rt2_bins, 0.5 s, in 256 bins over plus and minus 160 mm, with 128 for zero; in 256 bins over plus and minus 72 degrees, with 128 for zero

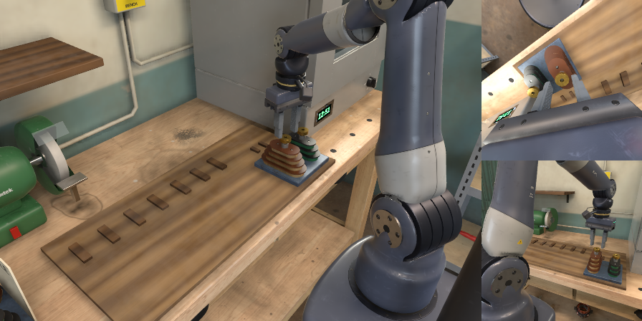R 435 -167 1022, 0 0 -100, 25 97 0, 40. Base. Camera -35 562 1536, 53 -62 -58, -76 -65 0

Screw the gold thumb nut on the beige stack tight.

0 128 128 167 128 128 128 162 128 128 128
